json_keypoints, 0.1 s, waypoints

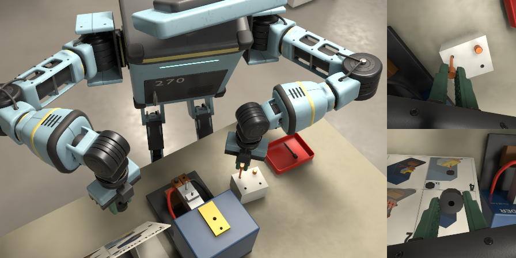R 513 -240 252, 0 -1 -100, -58 81 -1, 33. L 397 111 132, 0 0 -100, 42 91 0, 12. Base. Camera 966 -173 1091, -60 14 -79, 21 98 2
{"right": {"points": [512.9, -239.5, 371.8, 528.4, -261.7, 251.9, 497.6, -218.8, 251.6]}, "left": {"points": [396.6, 111.6, 252.5, 403.4, 125.6, 132.4, 390.0, 97.0, 132.5]}, "base": [0.0, 0.0, 0.000]}

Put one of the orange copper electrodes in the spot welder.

{"right": {"points": [512.9, -239.9, 372.0, 525.7, -258.4, 252.1, 500.2, -223.0, 251.8]}, "left": {"points": [397.9, 64.9, 325.1, 404.7, 76.7, 205.1, 391.1, 53.7, 205.0]}, "base": [-0.4, 0.2, 0.000]}
